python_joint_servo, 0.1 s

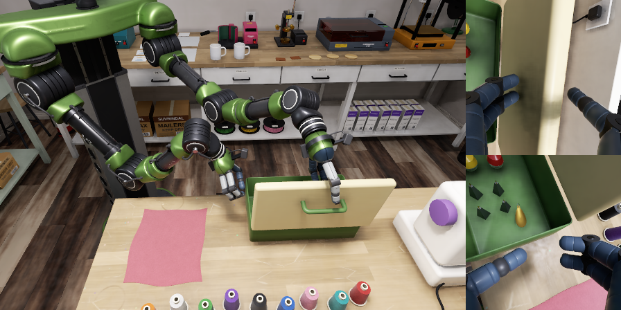R joints -20 39 99 29 -110 82, 686 20 138, 62 2 -78, 44 -84 32, 35, tips 0 -27 130, 12 25 130, -12 26 130. L joints -6 68 54 30 -58 139, 912 81 265, 50 -14 -85, 63 -62 47, 60, tips 0 39 146, 12 -38 147, -12 -38 147. Torso joints 516. Camera 1045 -420 775, -51 57 -65, 74 67 0
right.servo_j([-0.342, 0.681, 1.721, 0.512, -1.922, 1.426])
right.gripper.move(0.035)
right.move_thumb(0.000, -0.027, 0.130)
right.move_index(0.012, 0.025, 0.130)
right.move_middle(-0.012, 0.026, 0.130)
left.servo_j([-0.097, 1.194, 0.937, 0.522, -1.019, 2.429])
left.gripper.move(0.060)
left.move_thumb(0.000, 0.039, 0.146)
left.move_index(0.012, -0.038, 0.147)
left.move_middle(-0.012, -0.038, 0.147)
torso.move(0.516)

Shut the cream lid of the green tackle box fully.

right.servo_j([-0.334, 0.611, 1.851, 0.513, -1.934, 1.425])
right.move_index(0.012, 0.026, 0.130)
left.servo_j([-0.092, 1.168, 0.968, 0.523, -1.029, 2.431])
left.move_thumb(0.000, 0.039, 0.145)
